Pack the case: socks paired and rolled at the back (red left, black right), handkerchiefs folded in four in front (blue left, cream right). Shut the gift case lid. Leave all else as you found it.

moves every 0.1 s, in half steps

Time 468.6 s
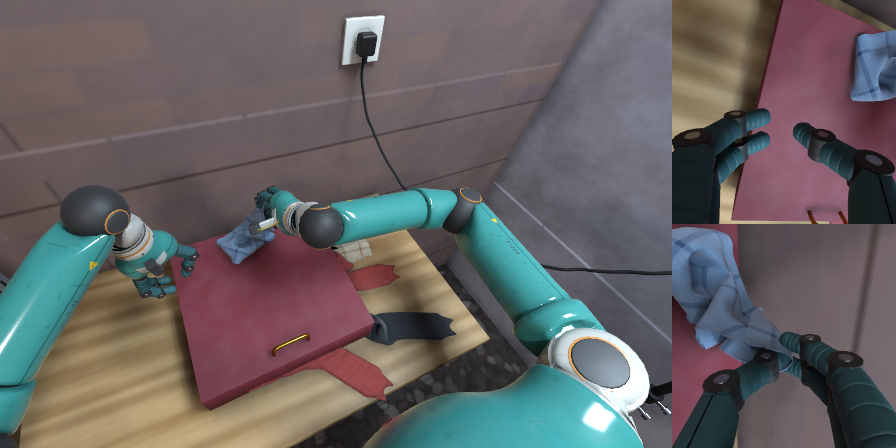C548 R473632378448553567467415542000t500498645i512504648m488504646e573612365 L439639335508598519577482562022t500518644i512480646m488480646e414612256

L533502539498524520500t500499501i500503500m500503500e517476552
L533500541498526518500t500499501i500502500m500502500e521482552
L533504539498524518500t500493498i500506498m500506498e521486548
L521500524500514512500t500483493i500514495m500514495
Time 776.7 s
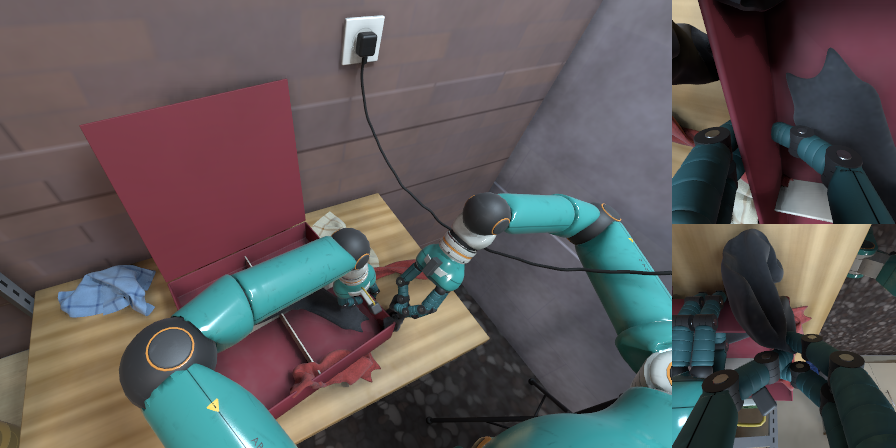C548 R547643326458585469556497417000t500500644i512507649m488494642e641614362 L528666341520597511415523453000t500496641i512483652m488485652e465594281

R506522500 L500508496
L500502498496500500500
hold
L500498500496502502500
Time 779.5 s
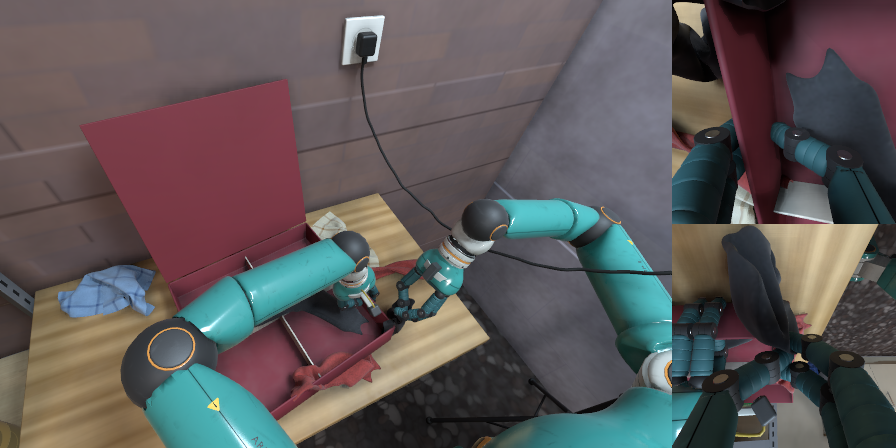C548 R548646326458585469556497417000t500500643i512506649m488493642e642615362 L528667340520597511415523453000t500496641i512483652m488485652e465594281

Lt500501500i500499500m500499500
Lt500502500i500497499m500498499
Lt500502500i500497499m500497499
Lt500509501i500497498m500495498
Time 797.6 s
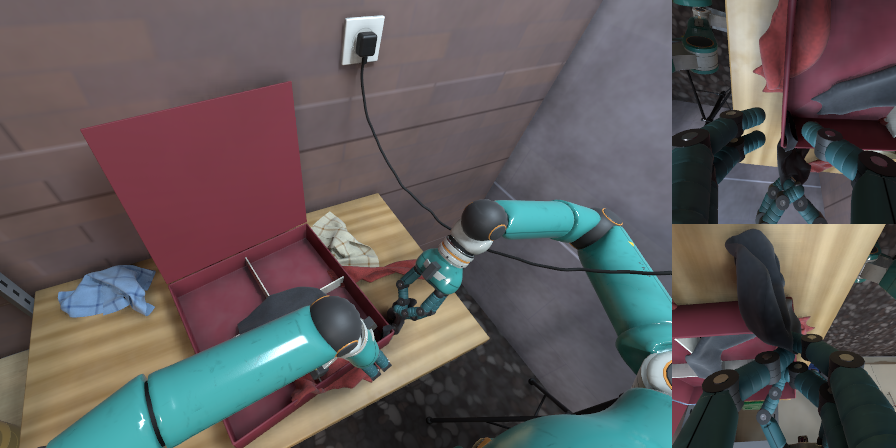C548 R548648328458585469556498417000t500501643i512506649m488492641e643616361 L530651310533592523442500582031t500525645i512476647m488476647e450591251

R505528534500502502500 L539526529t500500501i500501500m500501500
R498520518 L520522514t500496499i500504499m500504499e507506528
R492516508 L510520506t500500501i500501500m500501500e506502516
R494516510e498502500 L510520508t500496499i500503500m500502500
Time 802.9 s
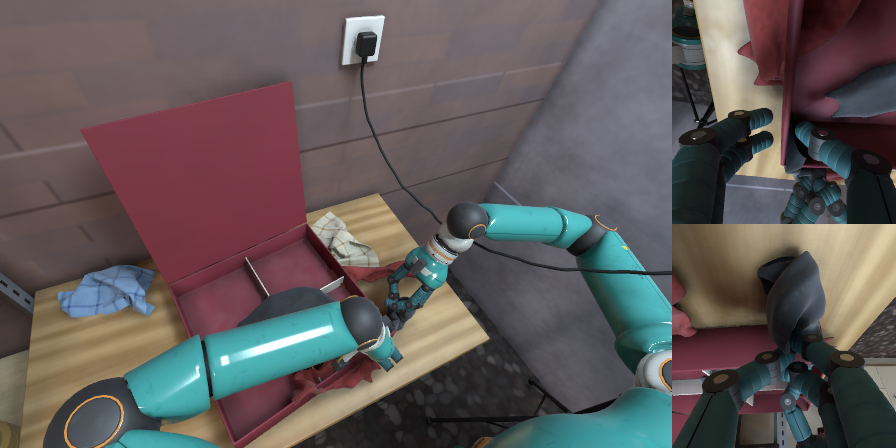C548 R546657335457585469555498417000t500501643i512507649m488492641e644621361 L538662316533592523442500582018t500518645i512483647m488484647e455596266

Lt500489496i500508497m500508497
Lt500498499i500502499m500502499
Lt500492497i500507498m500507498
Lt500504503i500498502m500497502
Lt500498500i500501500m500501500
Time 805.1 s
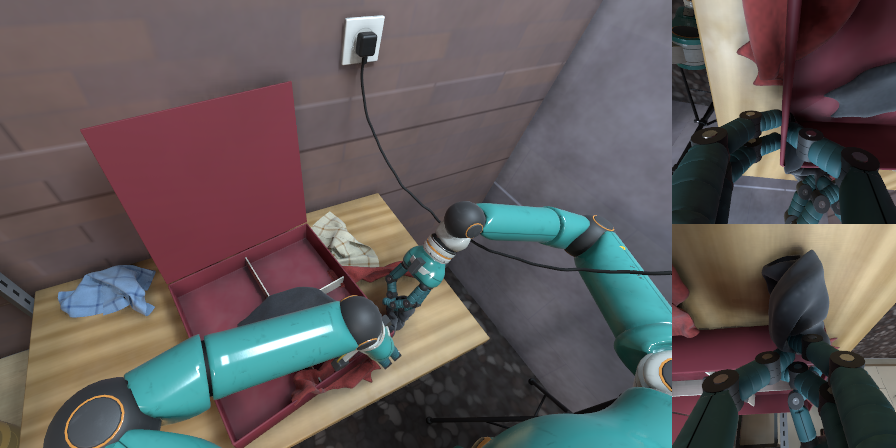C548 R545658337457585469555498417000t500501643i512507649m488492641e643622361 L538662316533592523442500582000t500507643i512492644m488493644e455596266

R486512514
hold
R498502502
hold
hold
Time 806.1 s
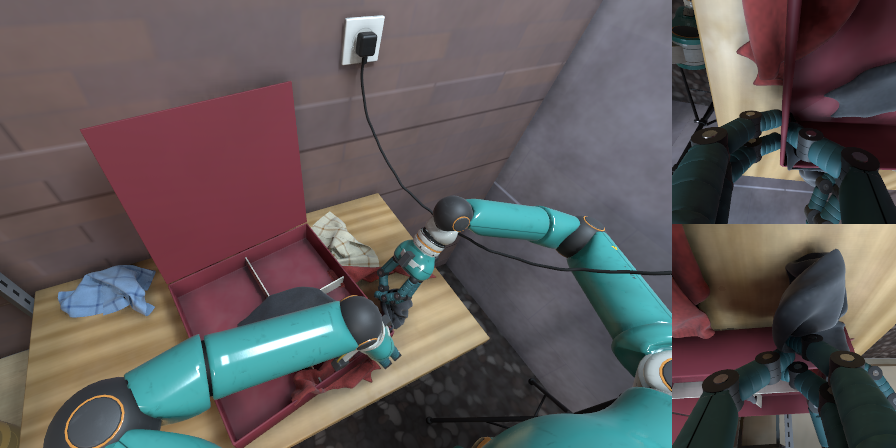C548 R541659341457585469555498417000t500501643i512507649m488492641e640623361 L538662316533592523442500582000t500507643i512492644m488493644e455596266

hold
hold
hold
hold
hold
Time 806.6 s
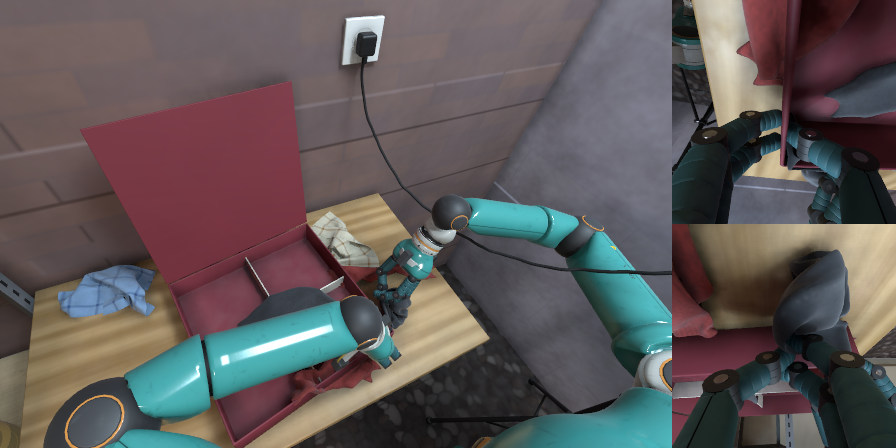C548 R540659341457585469555498417000t500501643i512507649m488492641e639623361 L538662316533592523442500582000t500507643i512492644m488493644e455596266

R492494512
R484492522
R486494516
hold
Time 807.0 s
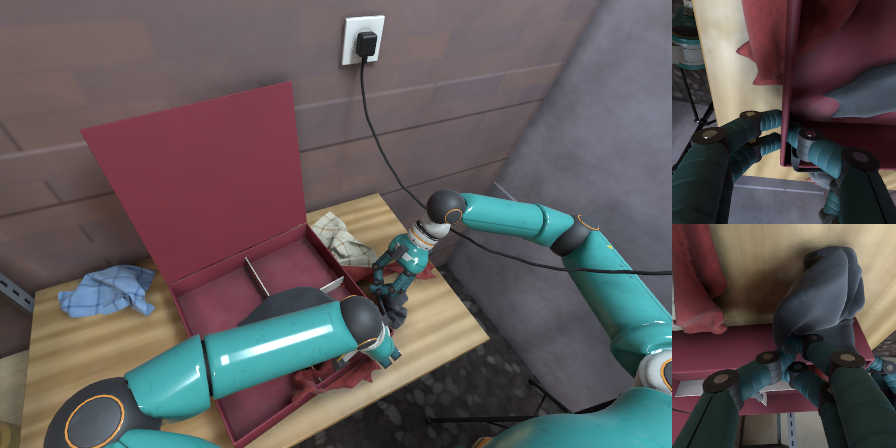C548 R538658344457585469555498417000t500501642i512507649m488492641e637623362 L538662316533592523442500582000t500507643i512493644m488493644e455596266

hold
R500498504
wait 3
R492496512
R488494520
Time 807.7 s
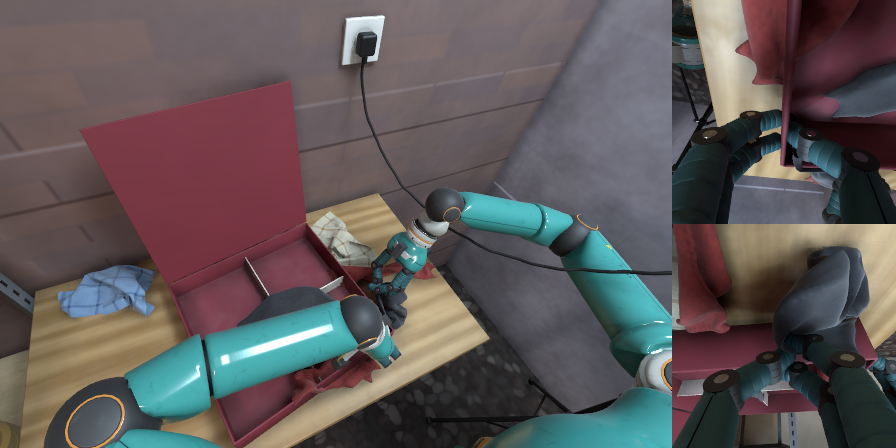C548 R537657345457585469555498417000t500502642i512508649m488492641e636623362 L538662316533592523442500582000t500508643i512493644m488493644e455596266

R490494516
R496496510
hold
hold
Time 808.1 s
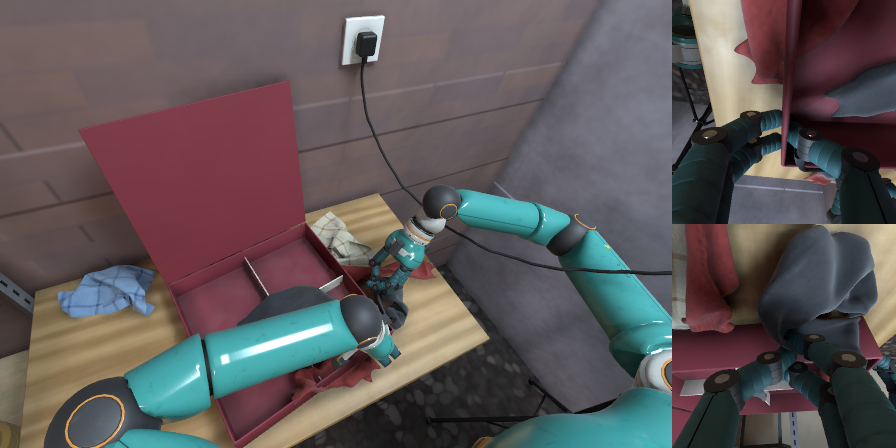C548 R537657346457585469556497417000t500502642i512508649m488492641e635623362 L538662316533592524442500582000t500508643i512493644m488493644e455596266

hold
hold
hold
hold
hold
hold
Rt500524482
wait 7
R492496516
R485496526
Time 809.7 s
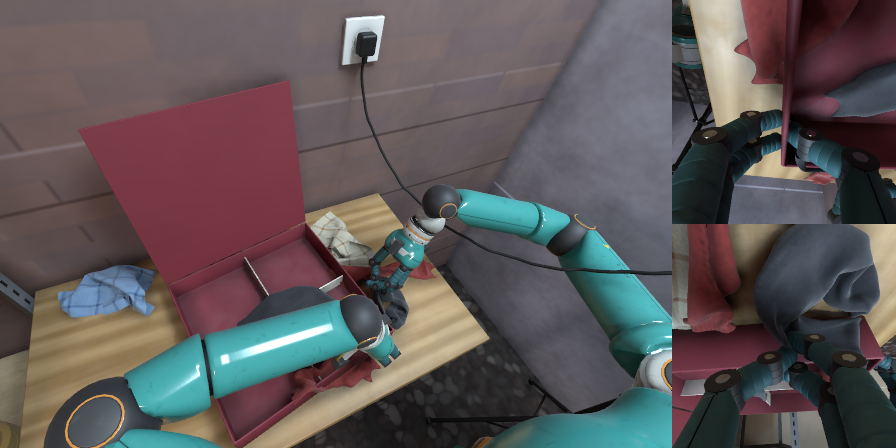C548 R536657347457585469556497417000t500503642i512509650m488492641e634623362 L538662317533592524442500582000t500508643i512493644m488493644e455596266

R488496522
hold
hold
hold
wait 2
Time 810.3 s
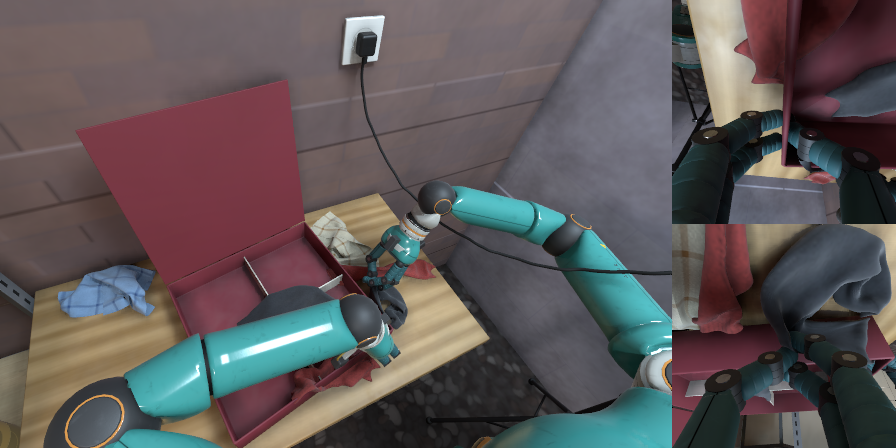C548 R535657349457585469556497417000t500503642i512509650m488492641e633623362 L538662317533591524442500581000t500508643i512493644m488494644e455596266

R490494518
R483494528
R485494524 Lt500473483m500519490
hold
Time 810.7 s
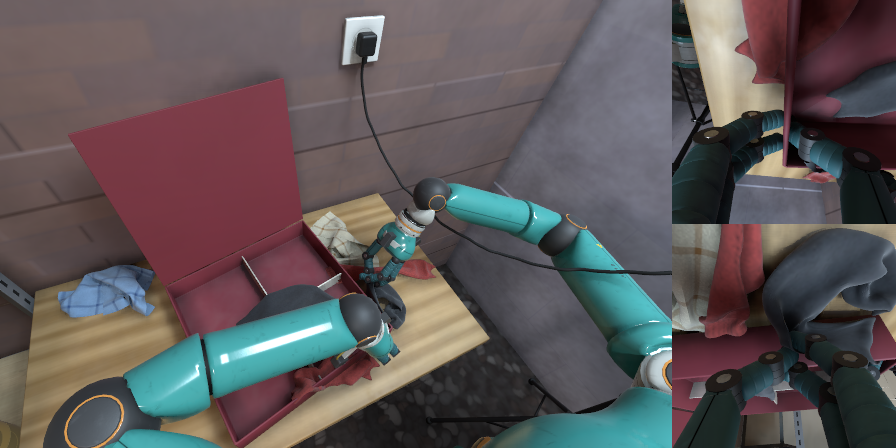C548 R533657351458585468556497417000t500504642i512510650m488492641e630623362 L537662317533591524442499581000t500509643i512494644m488495644e455596266

R498492512502502502500
hold
Lm500517491
hold
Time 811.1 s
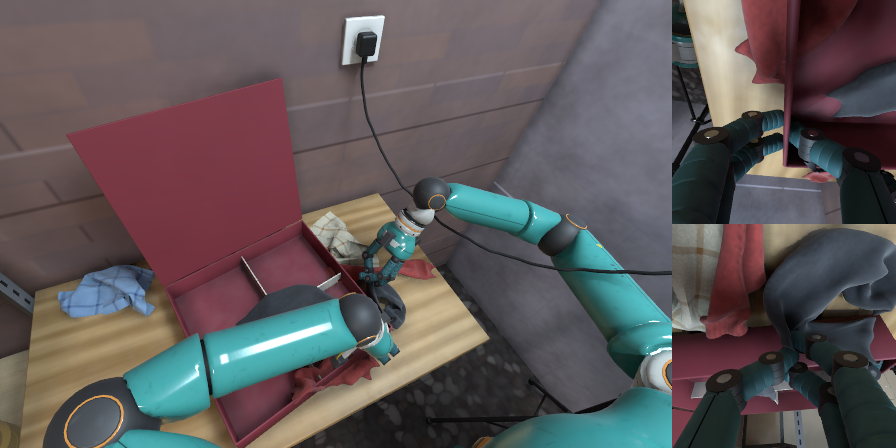C548 R533657351457585468556497417000t500504641i512510650m488492641e630623362 L537662317533591524442499581000t500509643i512494644m488495644e455596266

R492492518e496488502
R485492528
R485492530
Rt500519485
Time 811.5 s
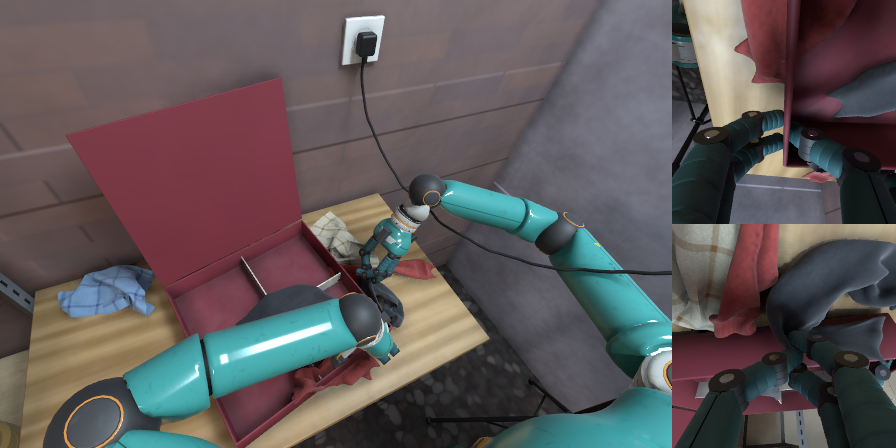C548 R531657354458585468556497417000t500508640i512511650m488491641e628622362 L537661318533591525442499581000t500509643i512494644m488495644e455596266

Rt500519485
Rm500487492 Lm500518490
Ri500463479
Rt500519485m500486492
R494490516i500462479
R487490526m500486491
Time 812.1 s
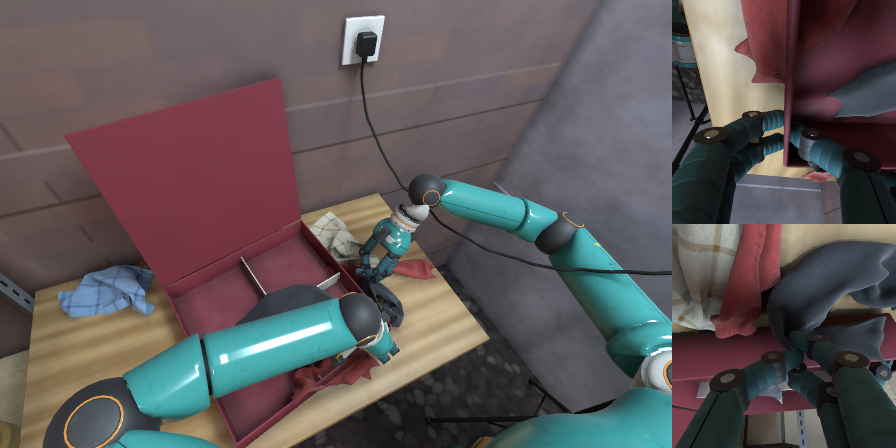C548 R531657354457585468556497417000t500508640i512512650m488491641e628622362 L537661318533591525442499581000t500509643i512494644m488495644e455596266

R483490530t500520484
R487490526t500519485i500461478m500485490
hold
hold
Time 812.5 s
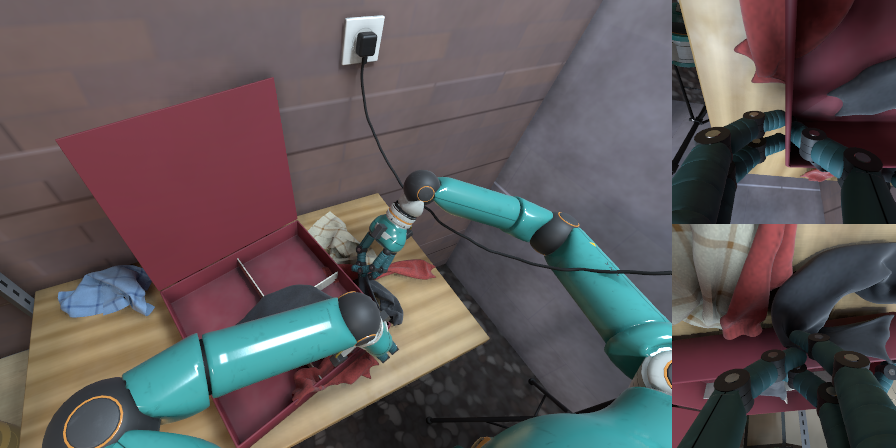C548 R529657356458585468556497417000t500510639i512513651m488491641e626622362 L537661318532591525442498581000t500510644i512495644m488496644e454596266

Rt500517486
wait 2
Rt500516487
R504488512
R522486500
R538486489
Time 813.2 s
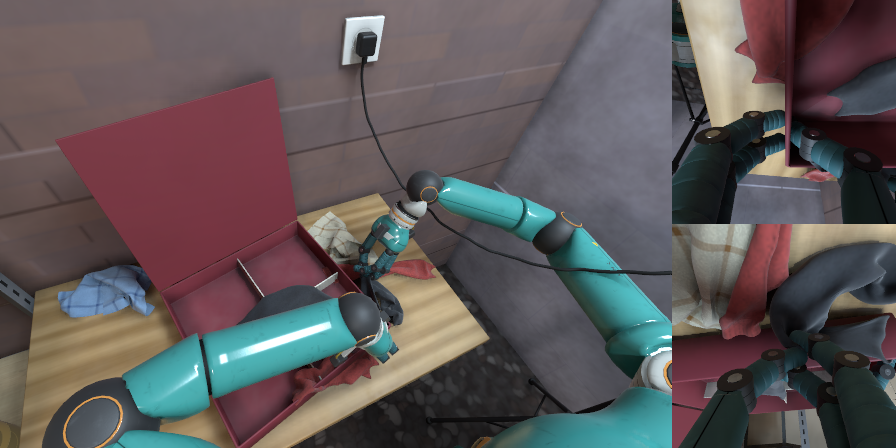C548 R531657355457585469556497417000t500511639i512513651m488491641e628622362 L537661318532591525442499581000t500510644i512495644m488496644e454596266

R544488483
R546490481
R549490477
R549490473e552488497
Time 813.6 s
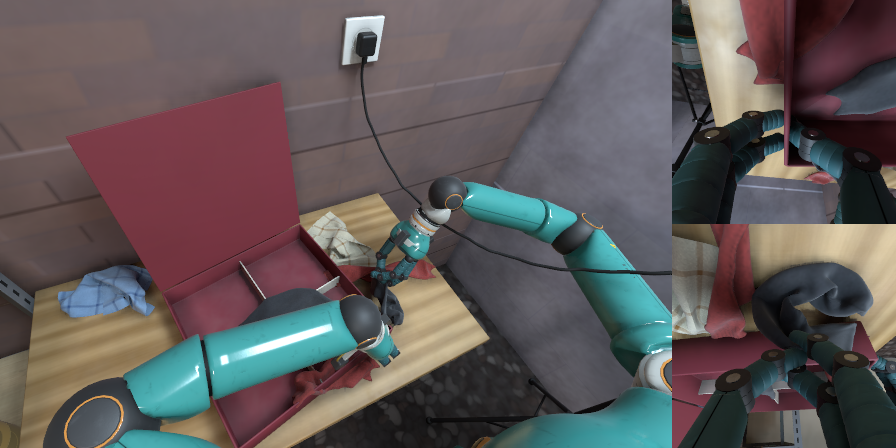C548 R541655351457585470555498416000t500511639i512512651m488491641e639621362 L538662316533591524442500581000t500509643i512494644m488495644e454596266

R549490473 Lt500473483i500519489m500519489
R547490473
R549492473
R551496473
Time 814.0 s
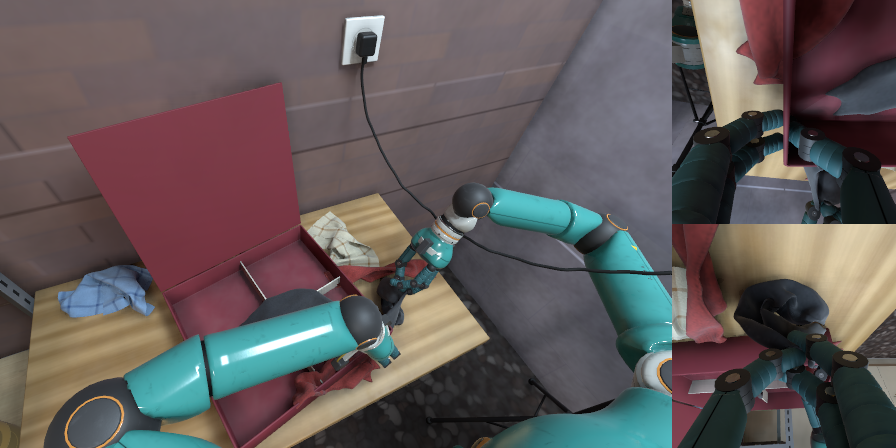C548 R551653345456585470555499416000t500509639i512511651m488490641e649619360 L538662316533592523442500582000t500509643i512494644m488495644e454596266

R551494473
R549492473
R549492473
R547492477
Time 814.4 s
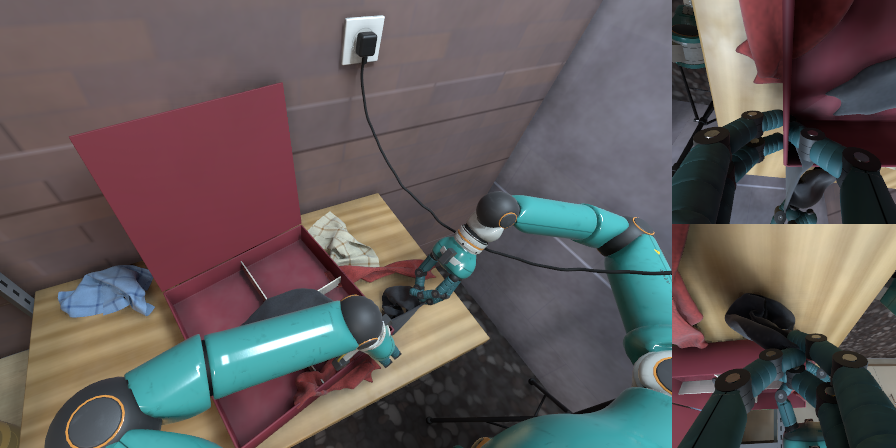C548 R559652339456585470555499416000t500509639i512511651m488490641e660617357 L538662316533591523442500582000t500509643i512494644m488495644e455596266

R530494487
hold
Rt500518486
hold
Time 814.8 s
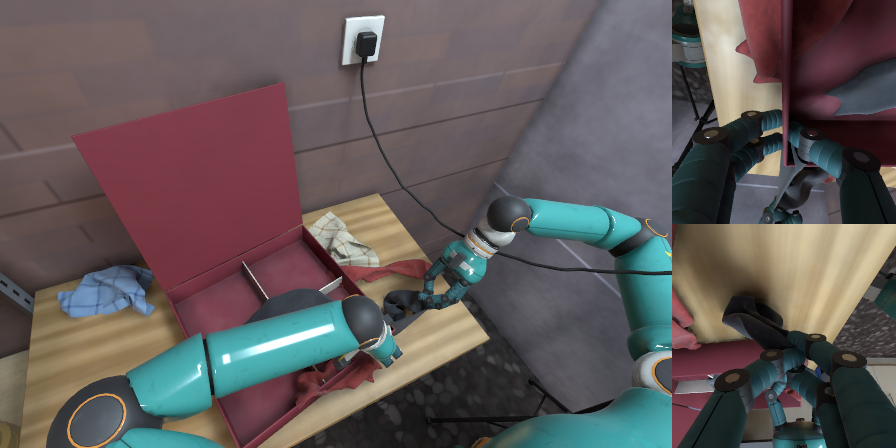C548 R563652337456584470555499416000t500510639i512511651m488490641e663616356 L539662316533591523442500582000t500509643i512493644m488495644e455596266

hold
R516488508
R522480514
R520484512e518482492
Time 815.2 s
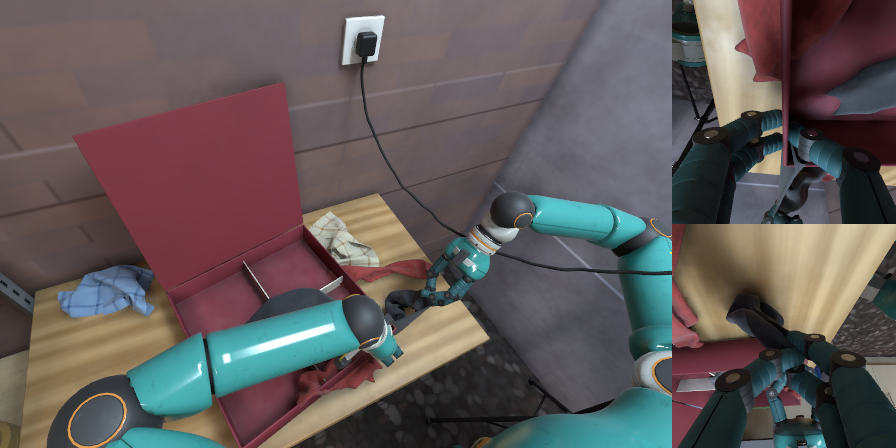C548 R565650338456584469555498416000t500509640i512510651m488489641e664615356 L539661316534591524443500582000t500509643i512493644m488495644e455596266

Rm500487491
hold
hold
hold
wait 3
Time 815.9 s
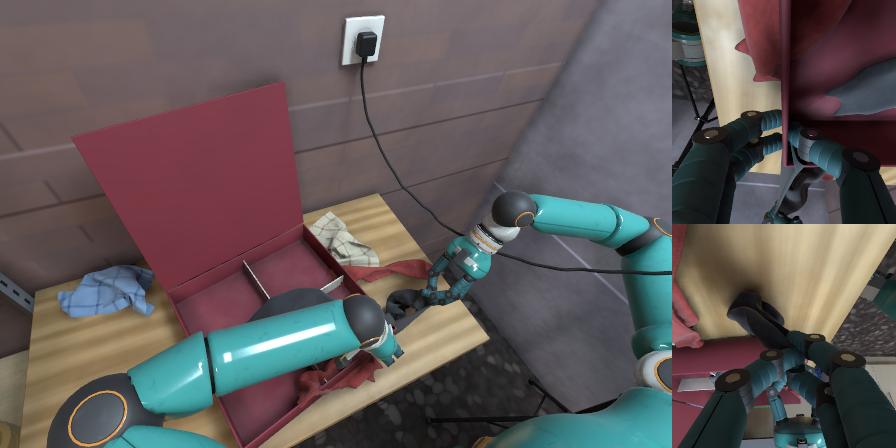C548 R565650338455584470555499416000t500509640i512510651m488490641e665614355 L539661317534591524443500582000t500509643i512493644m488495644e455596267

R518486512
R524478517
R522482514
hold
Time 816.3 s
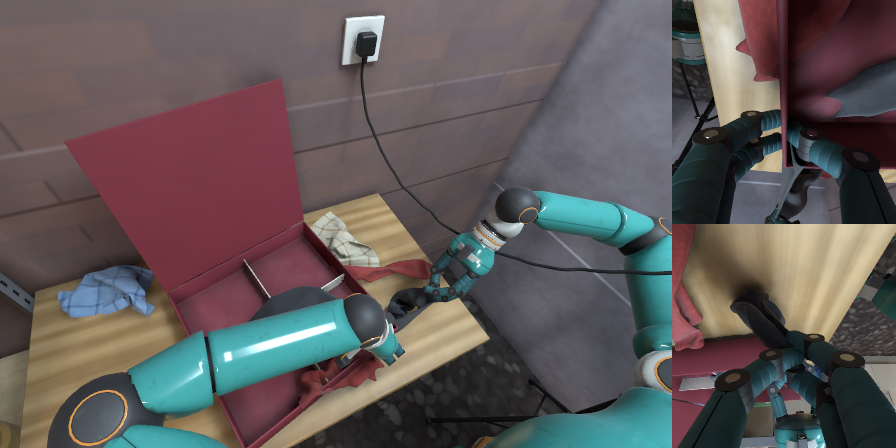C548 R566648339455584469555499416000t500509640i512510651m488489641e666613355 L540661317534591524443500582000t500508643i512493644m488494644e455595267

hold
hold
hold
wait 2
R522482516
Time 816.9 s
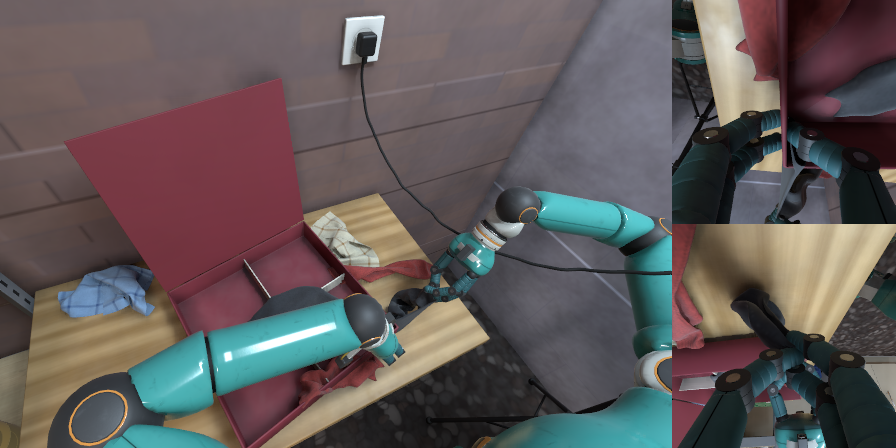C548 R566648339455584469555499416000t500509641i512510651m488490641e666613355 L540661317534591524443500582000t500508643i512493644m488494644e455595267

R528476521
R526480519t500519484
hold
hold
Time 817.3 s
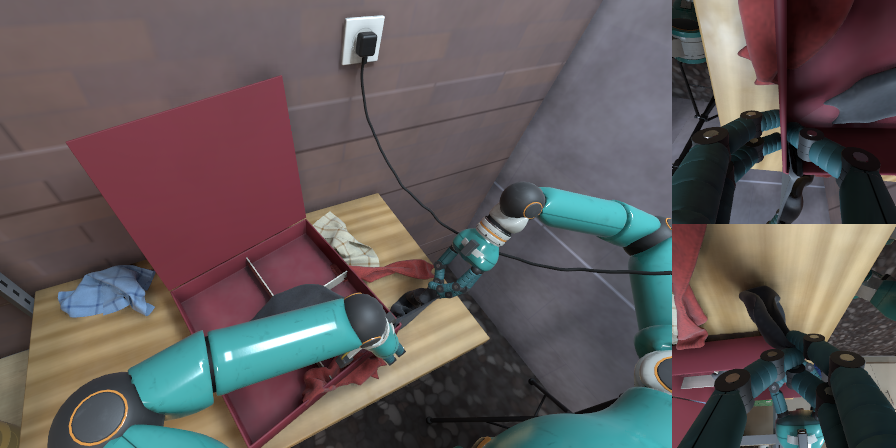C548 R568646340455584469555499416000t500509641i512510651m488490641e667612354 L540660317535591525443500582000t500508643i512493645m488494644e455595267

hold
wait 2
R522480514
R528474519
R526478519
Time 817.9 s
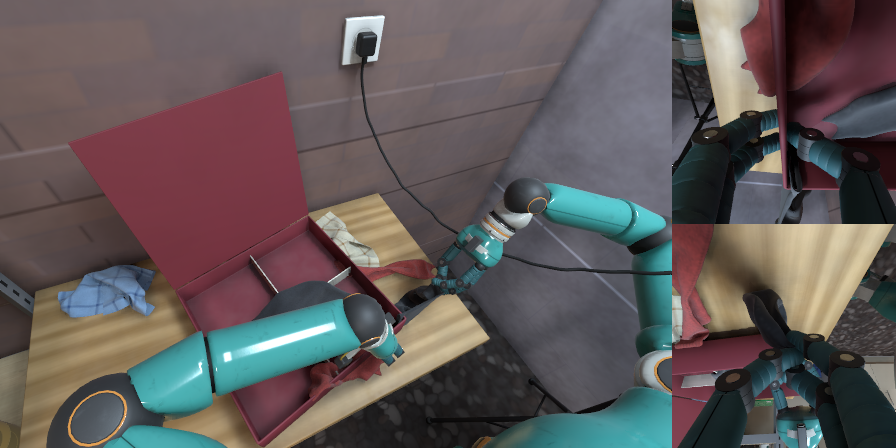C548 R570644342455584470554499416000t500508641i512510651m488489641e668611353 L539661317534591524443500582000t500508643i512493645m488494644e455595267

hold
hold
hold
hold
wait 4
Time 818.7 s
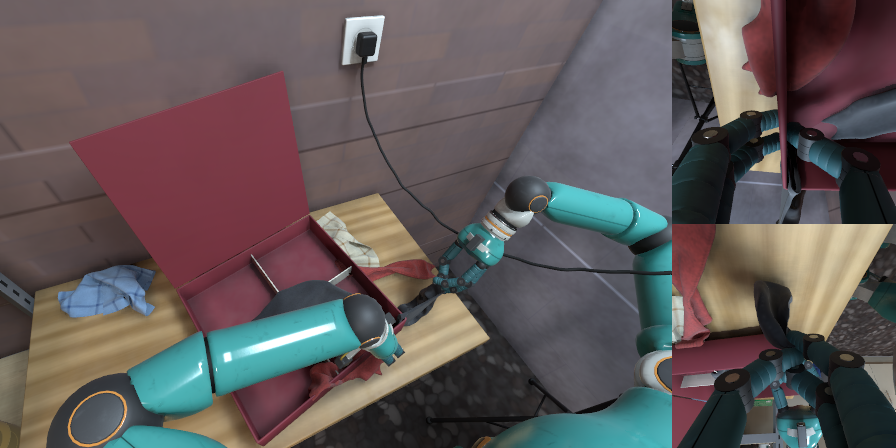C548 R570644342455584469555499416000t500508640i512510651m488489641e669611353 L539661317534591524443500582000t500508643i512493645m488494644e455595267

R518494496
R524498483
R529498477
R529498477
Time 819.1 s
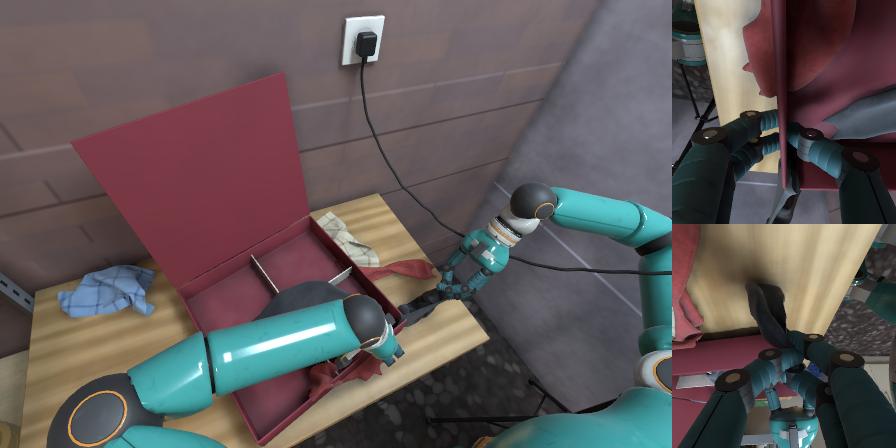C548 R572645339455584470554499416000t500508641i512510651m488489641e672610352 L539661317534591524443500582000t500508643i512492645m488494644e455596267

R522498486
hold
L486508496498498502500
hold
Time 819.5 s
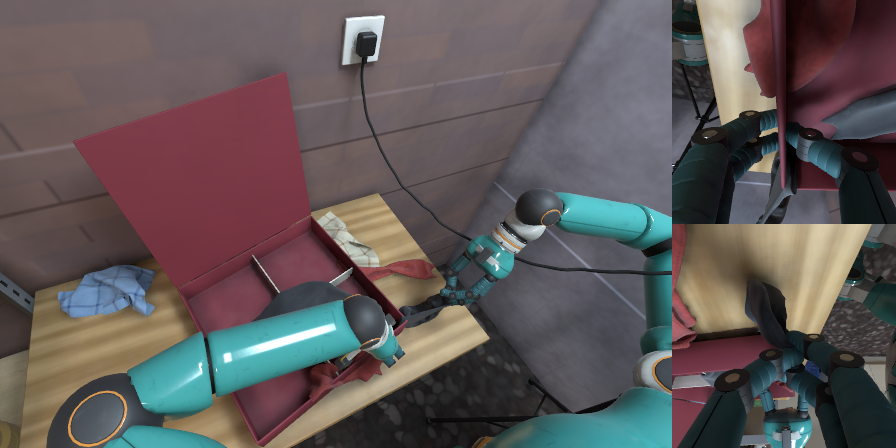C548 R573645336455584470554499416000t500509641i512510651m488489641e673610351 L540661316534591524443500582000t500507643i512492645m488493645e455596267

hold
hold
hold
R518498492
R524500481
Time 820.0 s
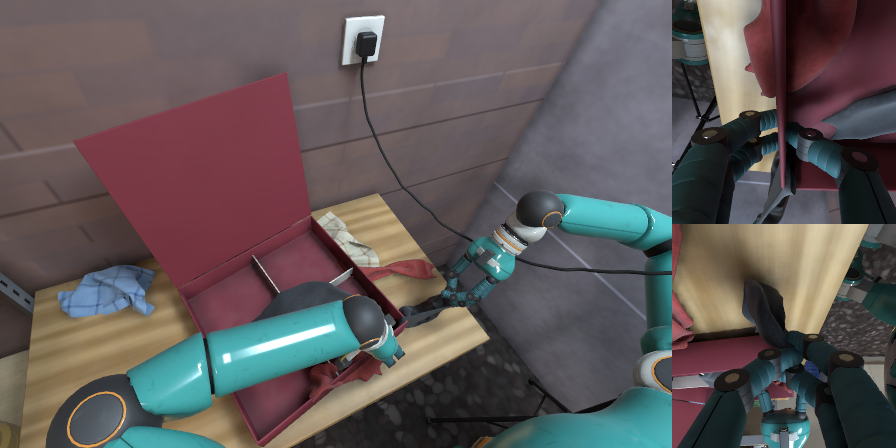C548 R574646335455584470554499416000t500508641i512509651m488489641e674609351 L540661316535591524443500582000t500507643i512492645m488493645e455596266

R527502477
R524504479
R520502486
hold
